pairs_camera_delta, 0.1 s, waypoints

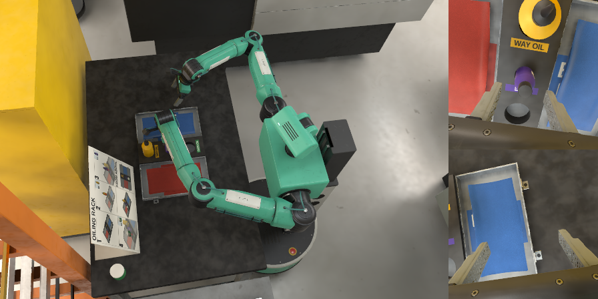R -238 -266 2013, -47 46 75, -15 -88 44, 100. L -265 -35 1949, -6 46 89, -15 -88 45, 62. Base. Camera 1842, 6 -46 -89

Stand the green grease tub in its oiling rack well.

R: position x=+0 y=+0 z=+0 rotation rx=-0.1 ry=-0.6 rz=+0.2 | L: position x=+0 y=-2 z=-4 grip=+1 | base forward=+0 left=+0 turn_left=+0.0
